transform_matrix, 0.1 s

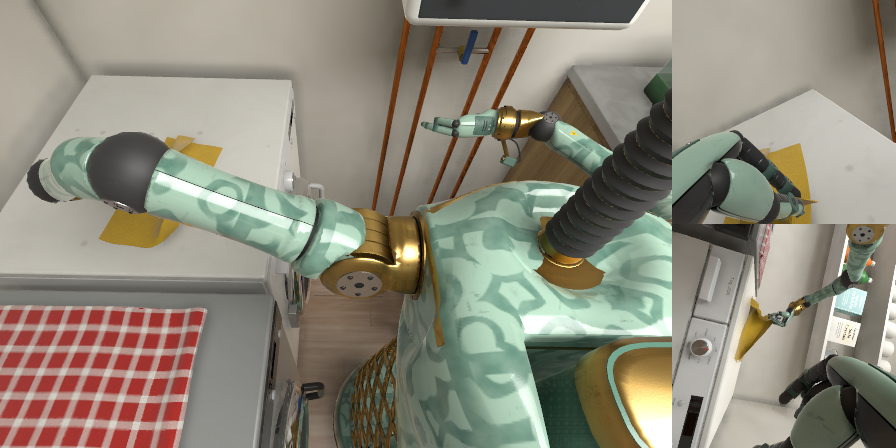R 468 9 949, 64 64 -42, -52 77 38, 28, tips 13 11 104, 13 68 106, 5 37 62. L 298 506 946, 15 -36 -92, -98 -14 -11, 0, tips 10 -33 105, 14 -42 105, 5 -38 53. Camera -115 217 1439, 56 -1 -83, 1 -100 2
right matrix: -0.566 -0.516 0.643 0.468 0.026 0.769 0.639 0.009 -0.824 0.378 -0.422 0.949; gripper: 0.028; thumb: 0.013 0.011 0.104; index: 0.013 0.068 0.106; middle: 0.005 0.037 0.062
left matrix: 0.091 -0.984 0.150 0.298 -0.923 -0.140 -0.358 0.506 0.373 -0.106 -0.922 0.946; gripper: 0.000; thumb: 0.010 -0.033 0.105; index: 0.014 -0.042 0.105; middle: 0.005 -0.038 0.053

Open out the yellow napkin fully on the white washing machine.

right matrix: -0.566 -0.516 0.644 0.468 0.026 0.769 0.639 0.009 -0.824 0.379 -0.421 0.949; gripper: 0.029; index: 0.013 0.068 0.105
left matrix: -0.042 -0.991 0.130 0.289 -0.909 -0.016 -0.416 0.498 0.414 -0.136 -0.900 0.951; thumb: 0.015 -0.052 0.098; index: 0.017 -0.027 0.099
